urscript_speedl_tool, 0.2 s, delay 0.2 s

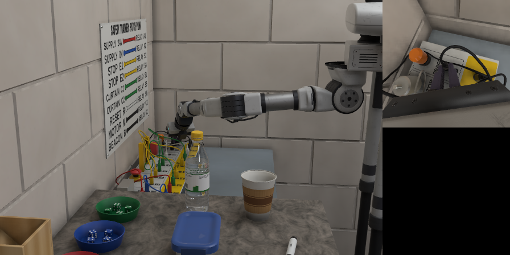R -71 581 2016, -24 78 58, 92 1 38, 12. Base. Camera 641, 0 25 97, 100 0 0

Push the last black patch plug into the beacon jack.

speedl(in_tool([0.000, 0.000, 0.000, 0.00, 0.00, 0.00]), a=5)
rq_move(197)
set_base([0.000, 0.000, 0.00])
